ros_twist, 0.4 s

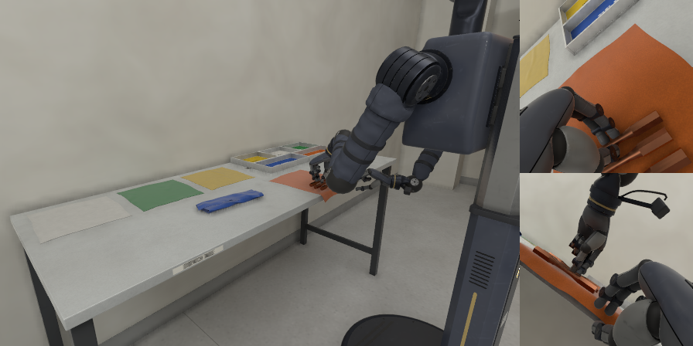R 418 -154 794, 68 46 -57, 48 32 82, 13, tips 15 33 124, 24 61 125, 6 61 125, -10 41 66, -21 39 59. L 521 -29 819, 0 0 -100, -98 -18 0, 4, tips 15 -37 124, 24 -56 125, 7 -56 125, -10 -43 56, -22 -41 51. Base. Camera -277 908 1211, 76 -58 -29, -61 -80 0

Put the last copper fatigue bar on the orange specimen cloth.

right_twist: {linear: {x: 0.000, y: 0.000, z: 0.000}, angular: {x: 0.00, y: 0.00, z: 0.00}}
right_gripper: {position: 0.013}
right_thumb: {thumb_x: 0.000, thumb_y: 0.000, thumb_z: 0.000}
right_index: {index_x: 0.000, index_y: 0.000, index_z: 0.000}
right_middle: {middle_x: 0.000, middle_y: 0.000, middle_z: 0.000}
right_ring: {ring_x: 0.000, ring_y: 0.000, ring_z: 0.000}
right_little: {little_x: 0.000, little_y: 0.000, little_z: 0.000}
left_twist: {linear: {x: 0.000, y: 0.000, z: -0.007}, angular: {x: 0.00, y: 0.00, z: 0.00}}
left_gripper: {position: 0.000}
left_thumb: {thumb_x: 0.000, thumb_y: 0.000, thumb_z: 0.000}
left_index: {index_x: 0.000, index_y: 0.000, index_z: 0.000}
left_middle: {middle_x: 0.000, middle_y: 0.000, middle_z: 0.000}
left_ring: {ring_x: 0.000, ring_y: 0.000, ring_z: 0.000}
left_little: {little_x: 0.000, little_y: 0.000, little_z: 0.000}
cmd_vel: {linear: {x: 0.000, y: 0.000}, angular: {z: 0.000}}
